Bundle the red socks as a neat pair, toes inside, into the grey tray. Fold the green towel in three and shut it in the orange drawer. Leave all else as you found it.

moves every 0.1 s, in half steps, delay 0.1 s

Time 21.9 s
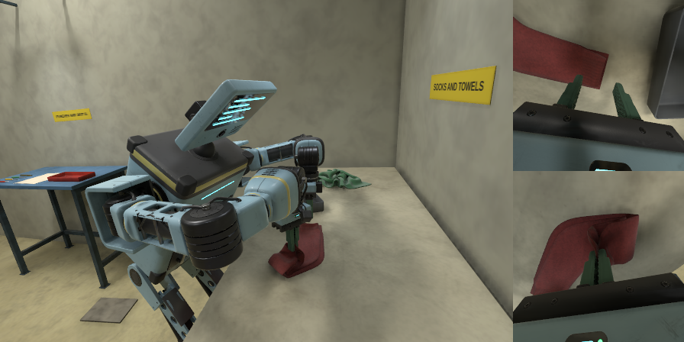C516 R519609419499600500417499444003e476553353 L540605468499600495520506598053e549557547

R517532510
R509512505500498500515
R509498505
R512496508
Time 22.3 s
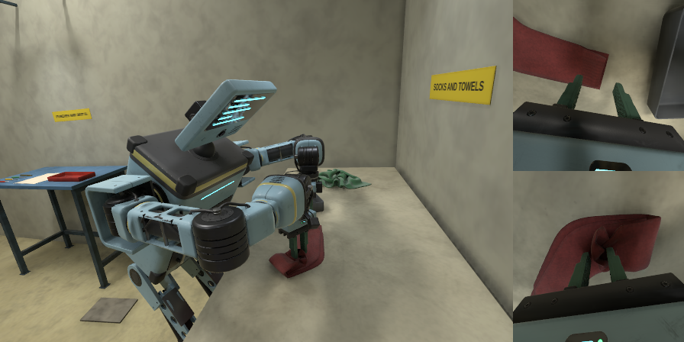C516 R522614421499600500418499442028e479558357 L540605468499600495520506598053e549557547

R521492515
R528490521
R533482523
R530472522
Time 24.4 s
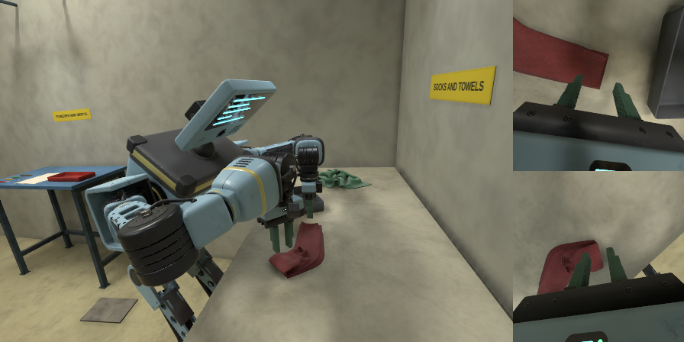C516 R509592396500600500413500451028e459547338 L540605468499600495520506598053e549557547

hold
hold
R473494464500504500500 L501526497
R447486426500508500500 L500550496
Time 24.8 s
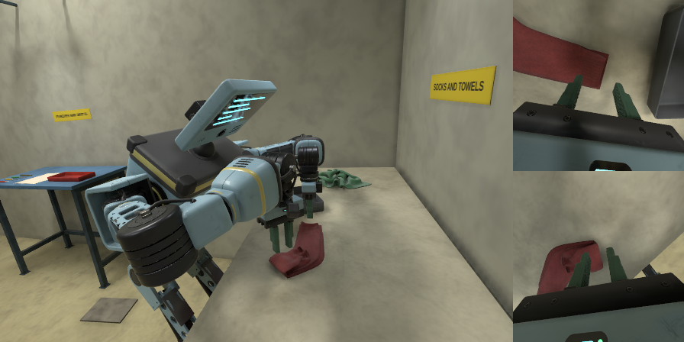C516 R509592396500600500413500451028e459547338 L540605468499600495520506598053e549557547

R438484409502508499500 L499552496
R439484410500508500500 L499540498
R439484417500508500500 L501528502
R443484422500508500500e404500469 L499520503
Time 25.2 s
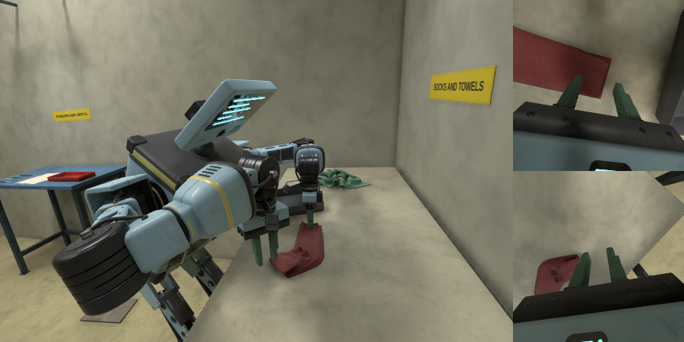C516 R497589379500600500410500456028e441549327 L540615467498600495520505598053e549562547

R451488431499508503500 L498510501
R461492446499506503500 L500504500500500500489
R480496471 L499504496498500501500
R494498490 L499504492498500501484
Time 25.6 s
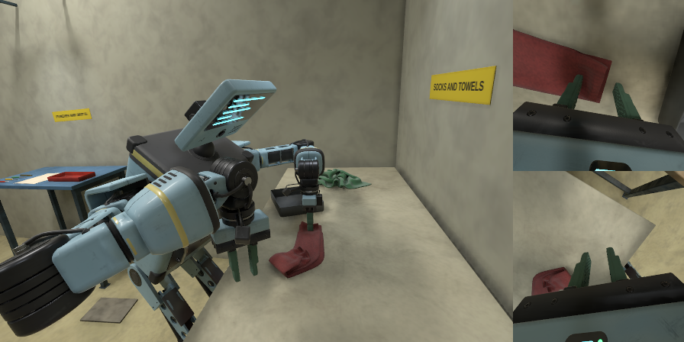C516 R486586364500600500408500461028e424549323 L540618467499600494520506598047e549563547

L498504490496500501500
L497504488496500500490
L497504486496500500500
L497504488498500501490
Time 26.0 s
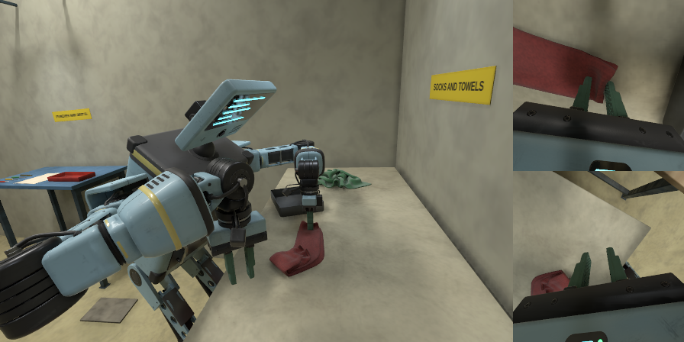C516 R485586363500600500408500461028e422550322 L539617465498600491520509597021e549563547

L497502488
L498502490500500500494
L498502490500500500494
L499504492
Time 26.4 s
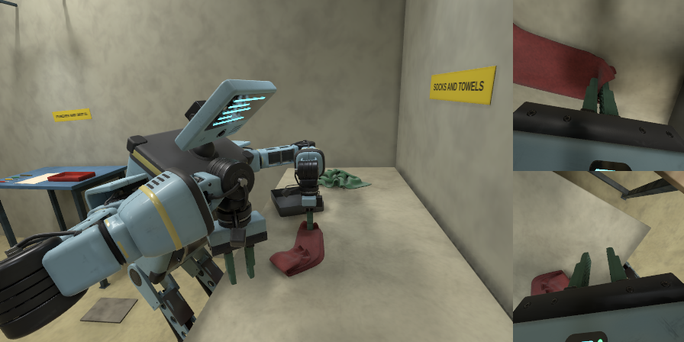C516 R485586363500600500408500461028e422550322 L539617463498599490520511597005e550563545

hold
L499498496503500501500
L492480486512504497500
L486458469521510494500
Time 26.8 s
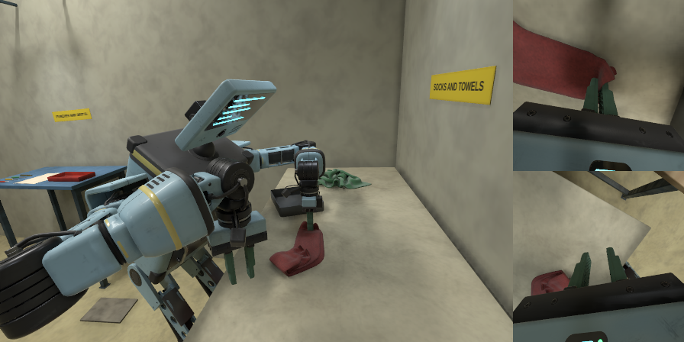C516 R485586363500600500408500461028e422550322 L538617462498599490520510597004e551563543

L477438453519516493500e524454409
L472428445511520496500e515450408
Re500502500 L466424436507522497500e509450408
L460428428505526496500e501450400
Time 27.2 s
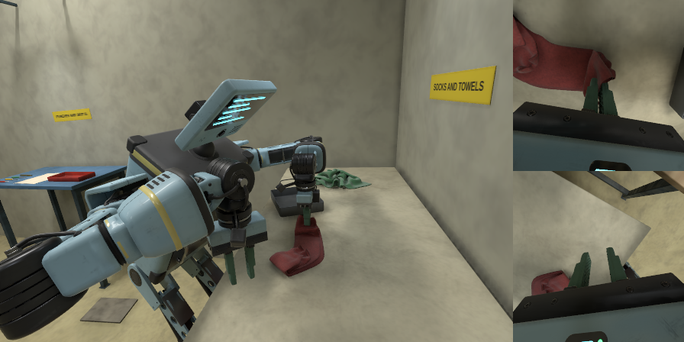C516 R485586363500600500408500461028e423550322 L534605453502600502531498595004e555555525

L458450422505528496500
L459478417507530497500
L459512417507530497500
L461538423506528498500
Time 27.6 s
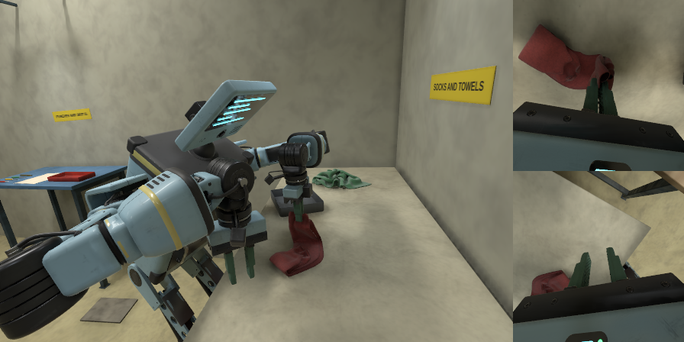C516 R485586363500600500408500461028e423550322 L525594436505600506549492587004e554547503

L462552431506524498500
L468556442506522498500
L474554456504518499500
L479548470502512499515
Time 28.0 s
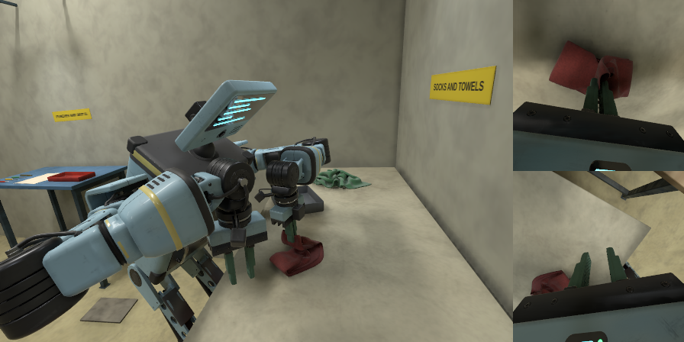C516 R485586363500600500408500461028e423550322 L517604421509599510564487576004e550552483

L489528483
L496510491499502498517
L497500493
L492498490e494492490
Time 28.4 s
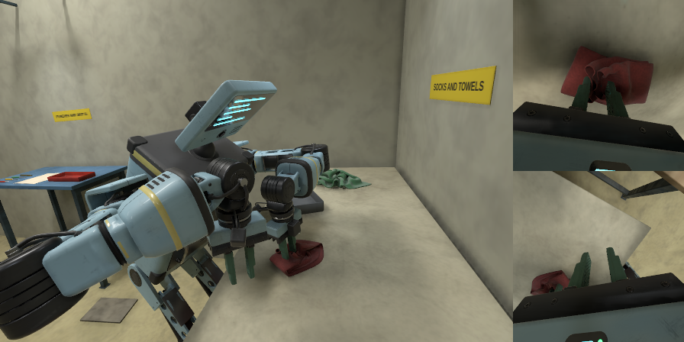C516 R485586363500600500408500461028e423550322 L514611417510599510568486572029e548555478

L484498483e491494484
L479496474e484494472
L473494470
L474488472
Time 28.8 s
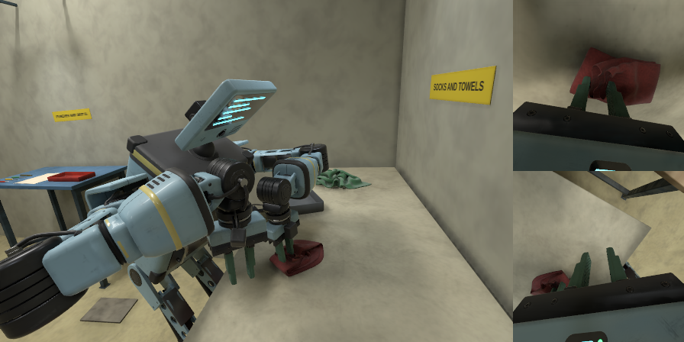C516 R485586363500600500408500461028e422549322 L511610413510599510568486572029e546554473

L483476483
L495462498500500500540
L514466514500500500540
L525476525500500500540
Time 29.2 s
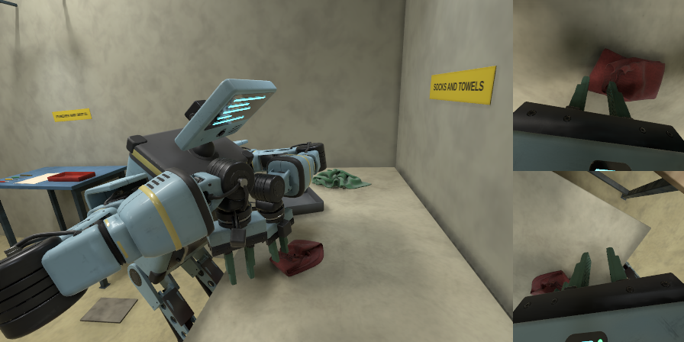C516 R485586363500600500408500461028e422549322 L508605409510599510568485572038e543551469

L521488520
hold
hold
hold
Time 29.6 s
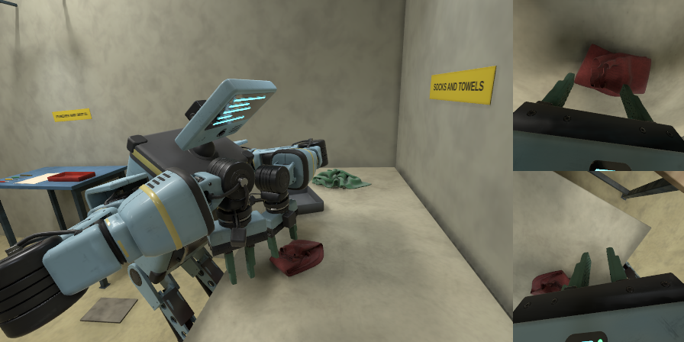C516 R485586363500600500408500461028e422549322 L511602413510599510568486572078e545550474

E503500
E519498
E548494
E579489
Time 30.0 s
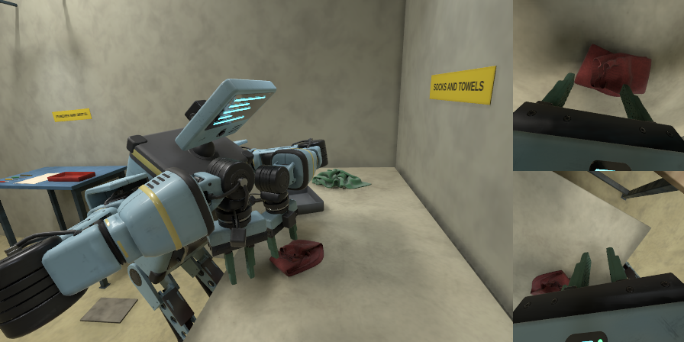C516 R485586363500600500408500461028e422549322 L511602413510599510568485572078e545550473

E598487
E597487
E573490
hold
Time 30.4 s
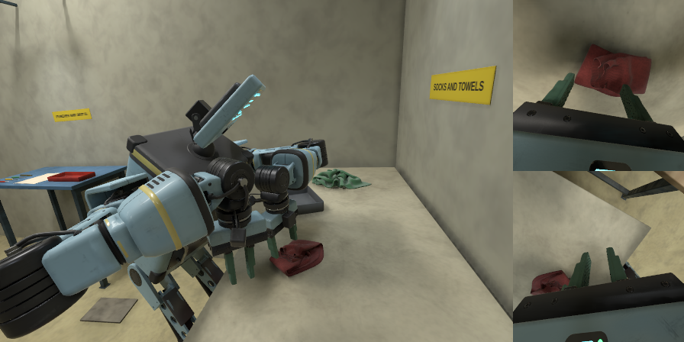C516 R485586363500600500408500461028e422549322 L511602413510599510568485572078e545550473

hold
hold
hold
hold
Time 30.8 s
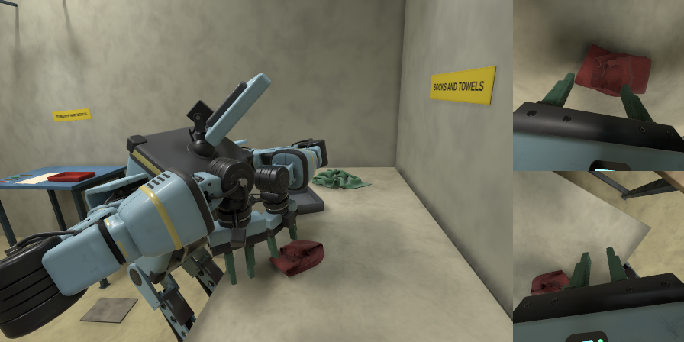C516 R485586363500600500408500461028e422549322 L511602413510599510568485572078e545550473

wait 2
L495520493500500502509
L492540489498500502500
L493548491
L496542497
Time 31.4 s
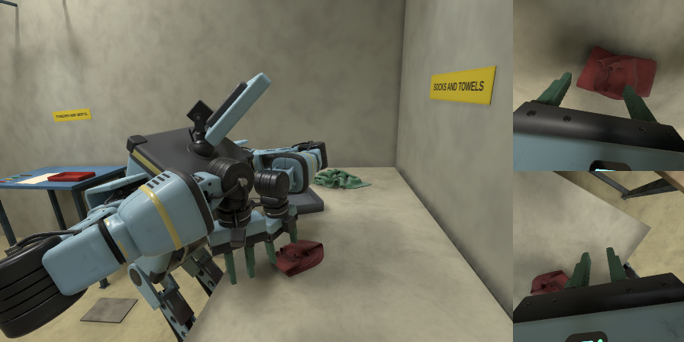C516 R485586363500600500408500461028e422549322 L510606412509599510568486572087e545552472

L498538500
L500534500
L502528500
L502518500
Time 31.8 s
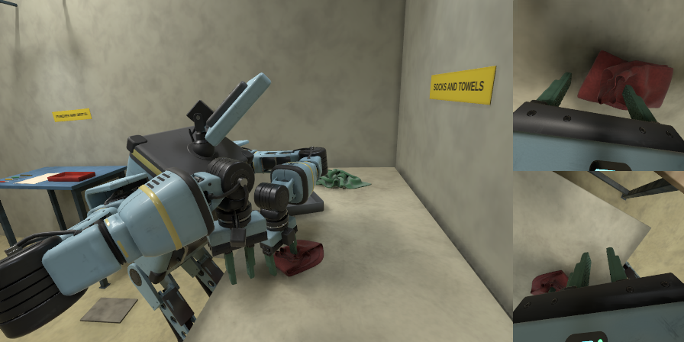C516 R485586363500600500408500461028e422549322 L510615411509599510568487572087e545557472

hold
L502506500500500500483
L505506505502500498500
L512504512507500495467
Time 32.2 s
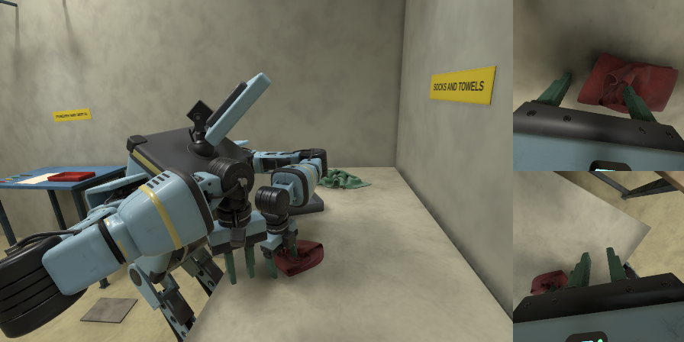C516 R485586363500600500408500461028e422549322 L510616411509599509568487572085e545558472

L516504516509500493500
L514504514509500491490
L514504514514500486490e490484484
L516504516519500483490e485472480
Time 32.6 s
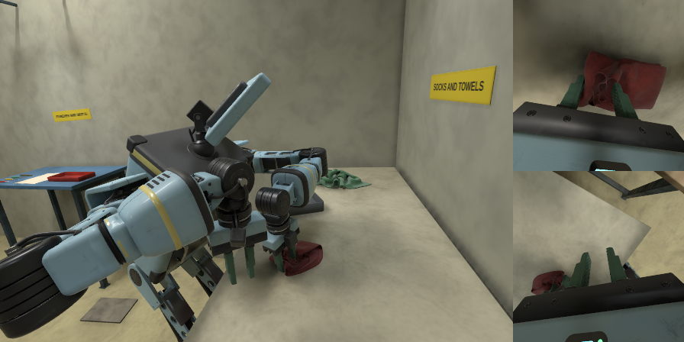C516 R485586363500600500408500461028e422549322 L512616414514598515568480571047e545557471

L517504519519500483490e484470482
L519504519516500486490e486472484
L516504514511500492490e493484493
L511502510505500497490e500490502
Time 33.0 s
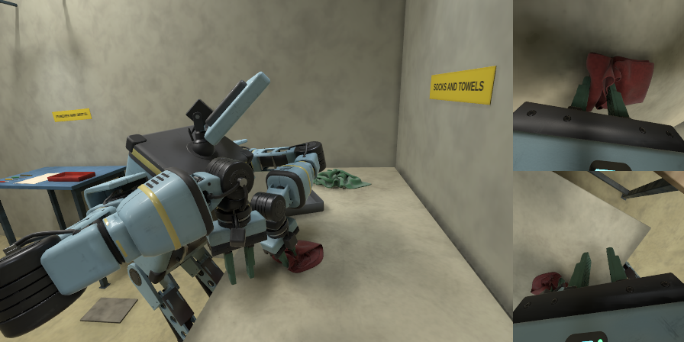C516 R485586363500600500408500461028e422549322 L515616417525593526565464567027e541551467

L507502507500500498490e501494504
L503498505500500498491e502496502
L503480510500498500492e499470508
L505456521500494502494e499448518
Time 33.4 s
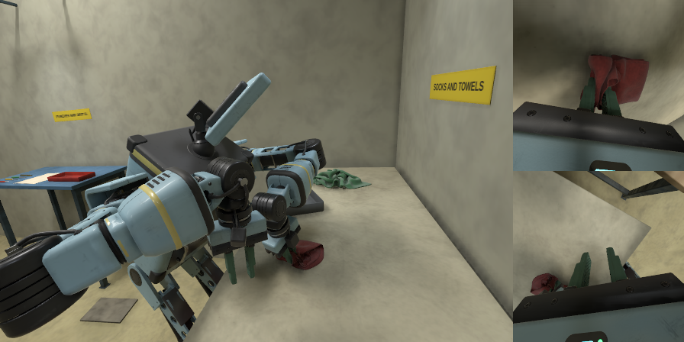C516 R485586363500600500408500461028e422549322 L517615418527592527564462567012e541549467

L508428531500492500495e505438535
L506414539500490500495e500422544
L507408548500484500495e498418554
L507412560500480500500
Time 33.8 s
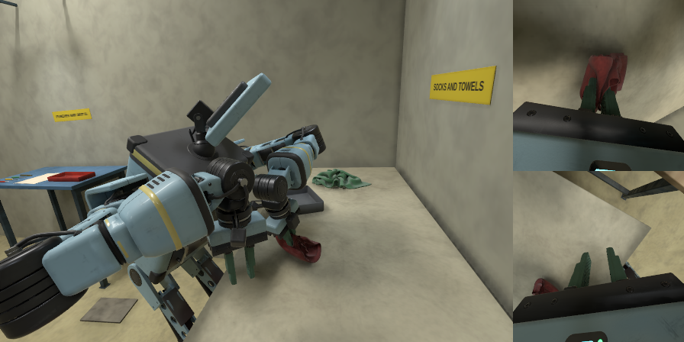C516 R485586363500600500408500461028e422549322 L518602424525593528560462570010e542535474

L505424578502474500500
L502442595502466500500
L499460607502460500500e516472597
L496472613500456500500e513478605
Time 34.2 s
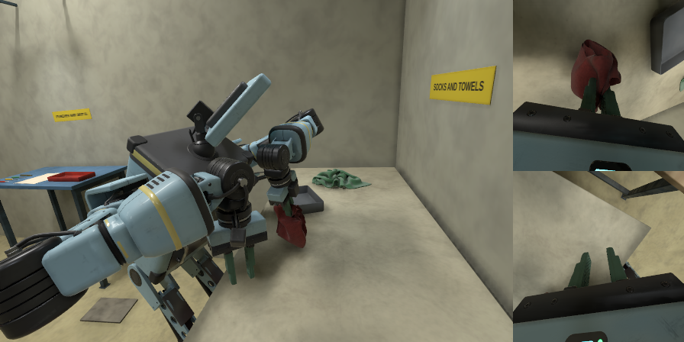C516 R485586363500600500408500461028e422550322 L519586440519593532546462581010e544525490

L491484614500454500500e514498609
L491492614502452500500
L492492610502454500500
L493488600502458500500
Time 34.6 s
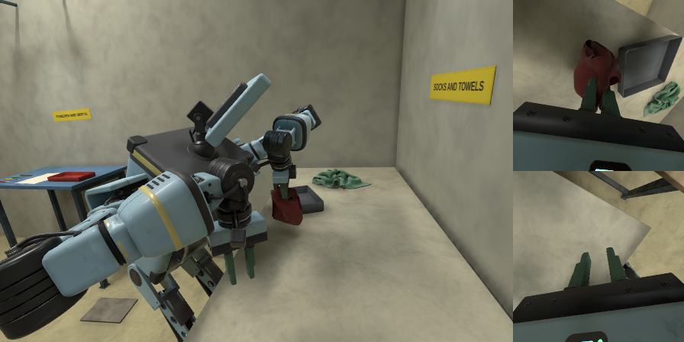C516 R485586363500600500408500461028e422550322 L518582464507593536518463591010e547523514

L494490584502466500500
L497494564500472500500e487510577
L499498536500484500500e489504545
hold
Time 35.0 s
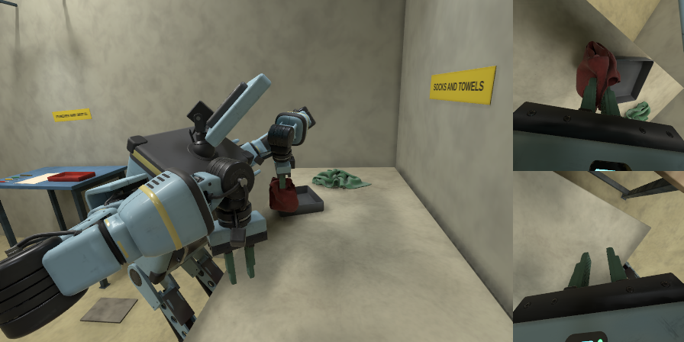C516 R485586363500600500408500461028e422550322 L517580483498593537494463593010e545526535

L500500500502498500500
hold
hold
hold
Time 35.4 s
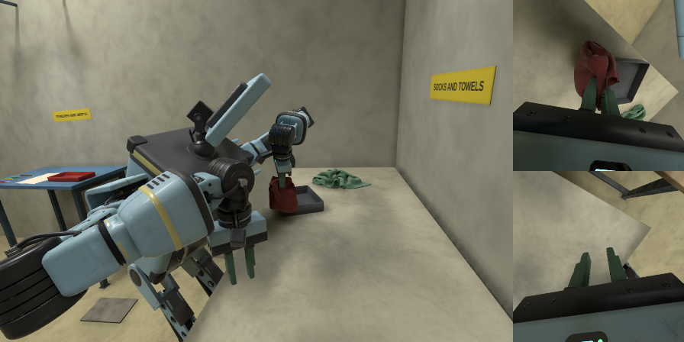C516 R485586363500600500408500461028e422550322 L517580484496593537492462592010e545526536

B500502500
L500500500500498498500 B499506501
L502500500 B498512502
B497518502
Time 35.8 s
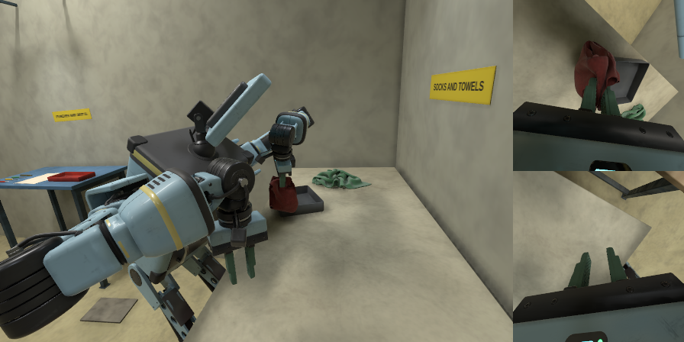C516 R486586364500600500408500461028e423550323 L517580485497593538492462592010e545526537

B496523502
B495527503
B495531504
L500500502 B495534504
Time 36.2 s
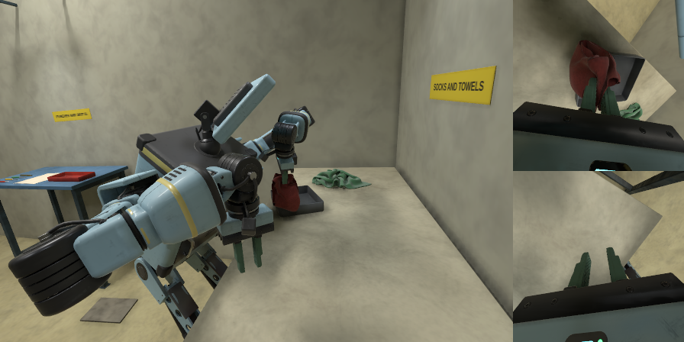C516 R490586373500600500408500460028e427550332 L520580495497593538491462592010e548526547

B494535504
B494536504
B494536504
B494535504
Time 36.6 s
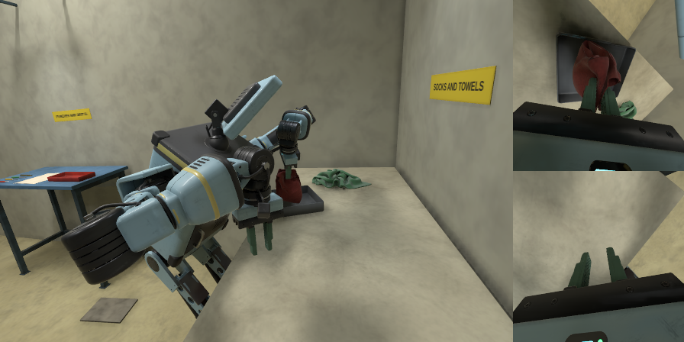C516 R496586388500600500409500459028e434550346 L525580510496593537490462592010e552526563

B494532503
B495530503
B496526503
B497522503
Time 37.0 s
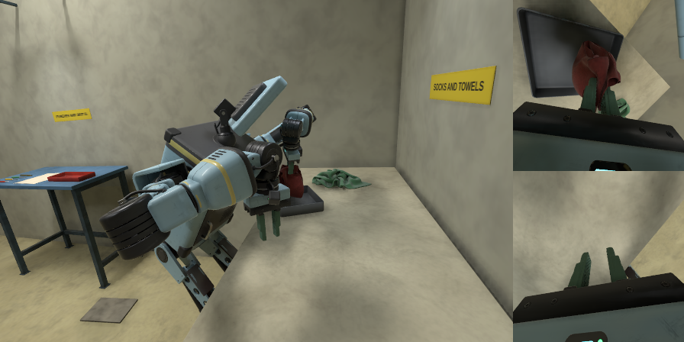C516 R502586403500600500409500458028e440550360 L529580525496593537489463592010e556526578

B497516502
B498510501
B499505500
hold
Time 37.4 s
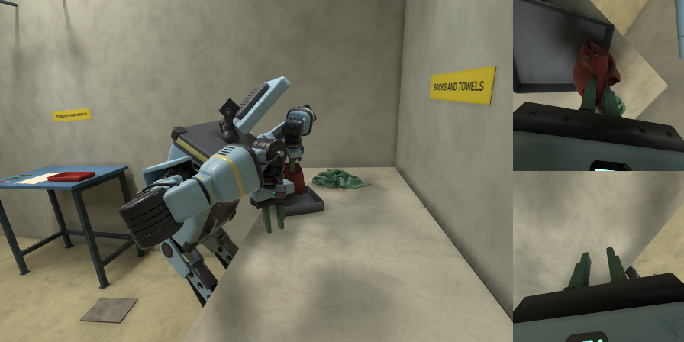C516 R505586411500600500409500458028e444550367 L532580533495593537488463592010e558526586

hold
hold
hold
hold
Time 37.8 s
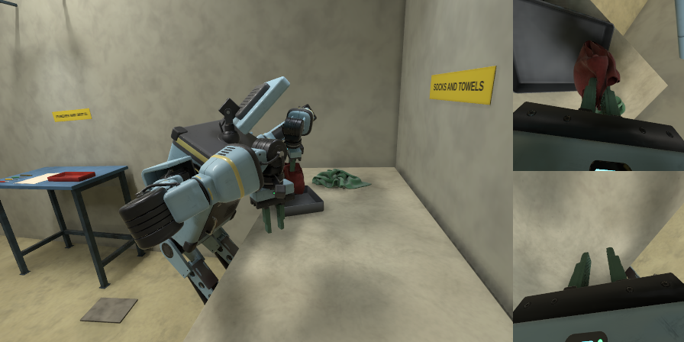C516 R505586410500600500409500458028e444550368 L532580533496593537488462592010e558526586

hold
hold
hold
hold
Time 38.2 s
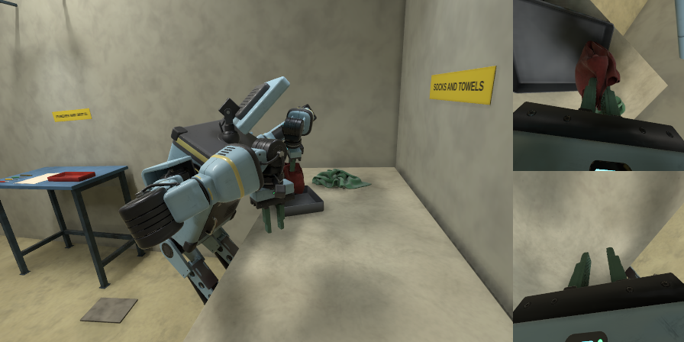C516 R505586411500600500409500458028e444550368 L532580533496593537488462592010e558526586

hold
hold
hold
hold
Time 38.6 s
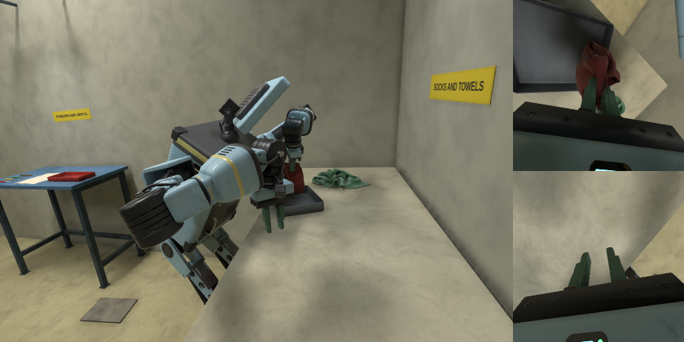C516 R505586411500600500409500458028e444550368 L532580533496593537488462592010e558526586

hold
hold
hold
hold
